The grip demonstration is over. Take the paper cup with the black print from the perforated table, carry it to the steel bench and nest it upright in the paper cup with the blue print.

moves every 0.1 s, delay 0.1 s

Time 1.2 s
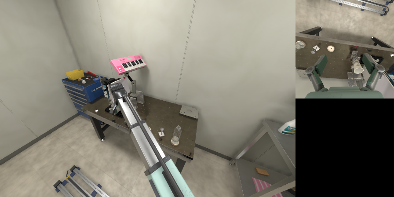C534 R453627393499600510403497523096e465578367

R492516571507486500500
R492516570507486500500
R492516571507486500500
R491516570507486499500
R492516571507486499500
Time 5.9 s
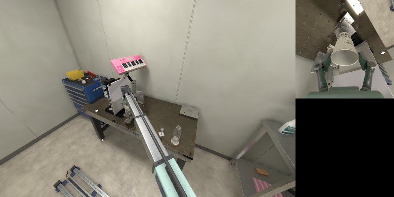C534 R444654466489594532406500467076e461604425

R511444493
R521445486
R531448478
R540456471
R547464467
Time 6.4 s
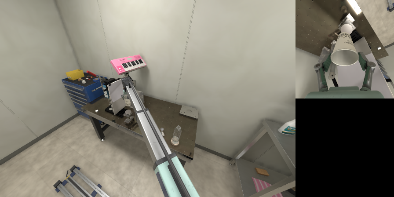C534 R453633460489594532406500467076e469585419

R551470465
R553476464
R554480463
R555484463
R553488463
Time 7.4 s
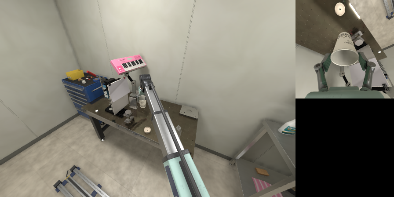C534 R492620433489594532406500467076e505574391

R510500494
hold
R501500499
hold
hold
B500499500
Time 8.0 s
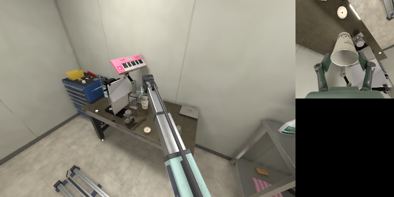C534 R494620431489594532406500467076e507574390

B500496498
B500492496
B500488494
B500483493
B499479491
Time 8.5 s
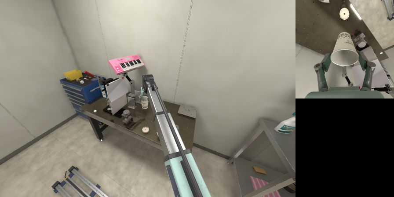C534 R494620431489594532406500467076e507574390

B499475489
B500471486
B501466485
B501462483
B501459482
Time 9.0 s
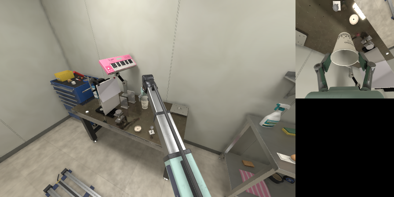C534 R494620431489594532406500467076e504574390

B502455480
B503451478
B504448477
B505445476
B506441474
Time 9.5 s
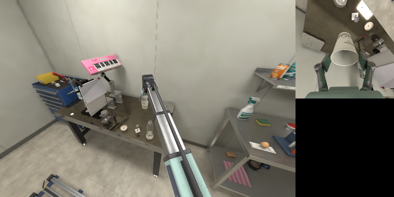C534 R494620431489594532406500467076e507574390

B507438473
B509435472
B511433471
B513431470
B515430469
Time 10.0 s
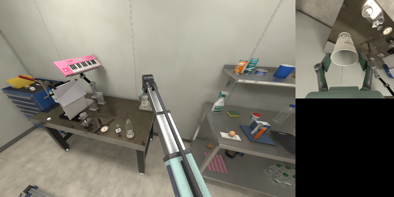C534 R494620431489594532406500467076e501574390

B517428468
B518427468
B520426468
B523426467
B525425467
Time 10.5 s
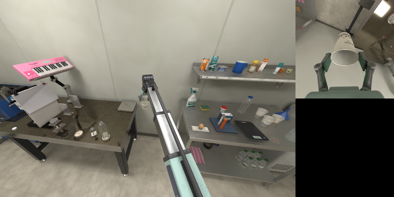C534 R494620431489594532406500467076e507574390

B527425467
B529426467
B530428467
B531430467
B532431468
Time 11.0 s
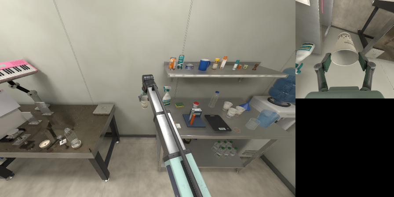C534 R494620431489594532406500467076e507574390

B534433468
B535435469
B535437469
B535440470
B535443471
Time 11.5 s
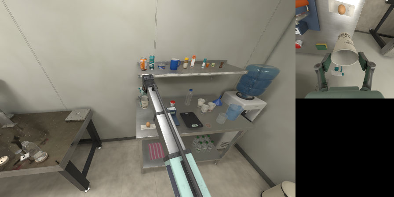C534 R494620431489594532406500467076e501574389

B535446472
B535449474
B534453475
B533456476
B531459477
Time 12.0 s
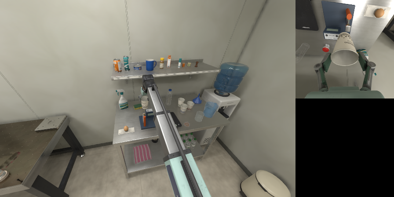C534 R494620431489594532406500467076e502574389

B530462479
B529466480
B526470482
B523473484
B521476486
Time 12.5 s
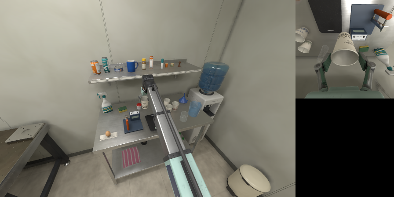C534 R494620431489594532406500467076e504574389

B520479487
B517482489
B514486491
B511489493
B507492495
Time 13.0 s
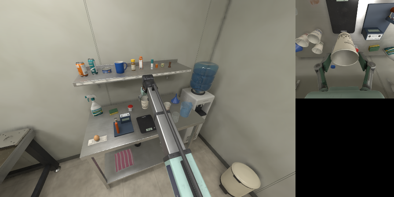C534 R494620431489594532406500467076e505574390

B504495497
hold
hold
hold
hold
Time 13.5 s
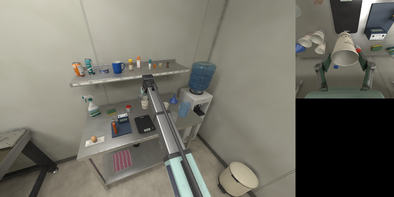C534 R494620431489594532406500467076e507574390

hold
R505502504
R510504509
R521508519
R531512529
R541516537
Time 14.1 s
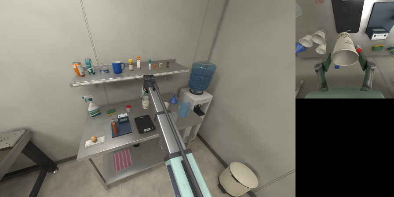C534 R498621435489594532405500467076e512576394

R548519543
R551521546
R553522547
R551523546
R548523543
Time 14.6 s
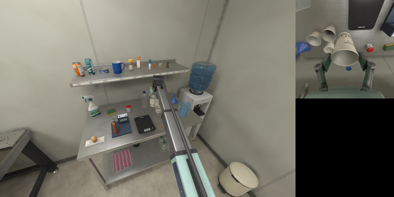C534 R518629452489594532406500467076e529583412

R539525535
R529526526
R516523515
R508518507
R503511502
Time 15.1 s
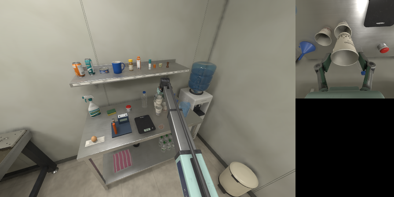C534 R531639464489594532406500467076e539591422

hold
R500503500
hold
hold
hold
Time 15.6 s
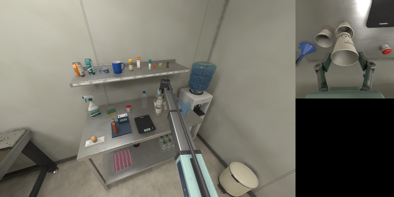C534 R532642465489594532406500467076e539593422

R500504500
R500510500
R500520500
R499527500
R499531500
R499532500
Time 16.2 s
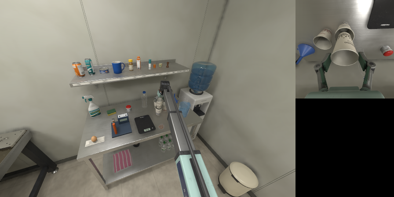C534 R532647465489594532406500467076e539597422

R500530500
R500526500
R500523500
R500520500
R500516500
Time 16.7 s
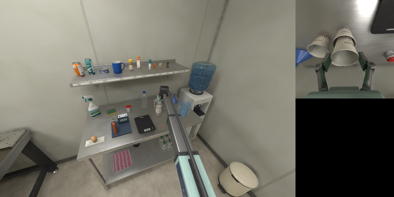C534 R532659465489594532406500467076e539608422

R500513499
R500509500
R500506500
R500503500
hold
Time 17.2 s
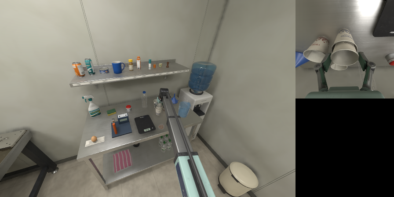C534 R532664465489594532406500467076e539613421

hold
hold
R500500500500500500521
hold
hold
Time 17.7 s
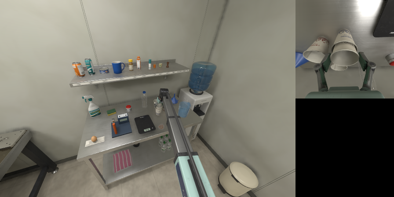C534 R532664465489594532406500467079e539613421

hold
hold
R501497499
R501493498
R502486495
R503479493
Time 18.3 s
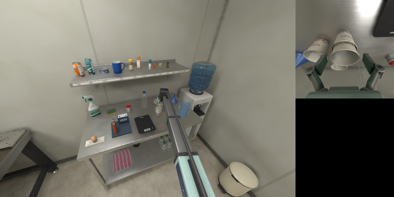C534 R532664464489594532406500467096e539612421

R504471488
R505464484
R507459480
R508459477
R508463477
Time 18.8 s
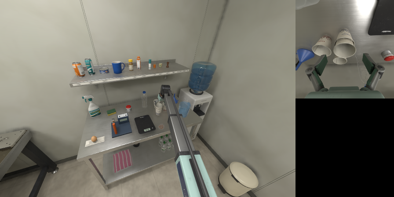C534 R534650458489594532406500467096e542599414

R507469479
R505477485
R504485490
hold
hold
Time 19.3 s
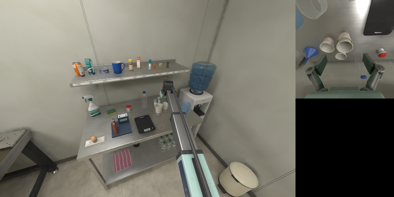C534 R536639451489594532406500467096e543590408

hold
hold
hold
hold
hold
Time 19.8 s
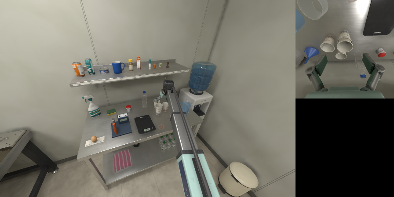C534 R536639451489594532406500467096e543590408

hold
hold
hold
hold
hold
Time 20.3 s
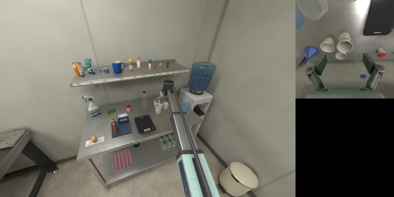C534 R536639451489594532406500467096e543590408

done
